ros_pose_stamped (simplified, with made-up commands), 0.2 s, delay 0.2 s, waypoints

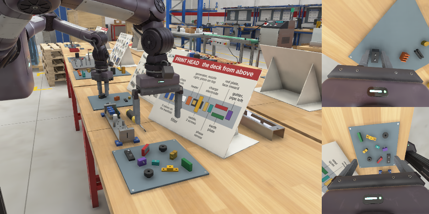R 474 -364 1057, 0 0 -100, -100 0 0, 110. L 438 357 930, 0 0 -100, 64 -77 0, 34. Base. Camera 230 -995 1329, 35 87 -34, 93 -37 0
right_pose: {position: {x: 0.4737, y: -0.3638, z: 1.0575}, orientation: {x: -0.708, y: 0.706, z: 0.000, w: 0.000}}
right_gripper: {position: 0.1100}
left_pose: {position: {x: 0.4380, y: 0.3574, z: 0.9297}, orientation: {x: 0.941, y: 0.337, z: -0.001, w: 0.001}}
left_gripper: {position: 0.0337}
base: {forward: 0.0000, left: 0.0000, turn_left: 0.000}

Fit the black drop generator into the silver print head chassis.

right_pose: {position: {x: 0.4732, y: -0.3640, z: 1.0576}, orientation: {x: -0.706, y: 0.708, z: 0.005, w: 0.005}}
left_pose: {position: {x: 0.4381, y: 0.3579, z: 0.9259}, orientation: {x: 0.939, y: 0.344, z: 0.001, w: 0.000}}
left_gripper: {position: 0.0000}
base: {forward: 0.0004, left: 0.0001, turn_left: 0.000}
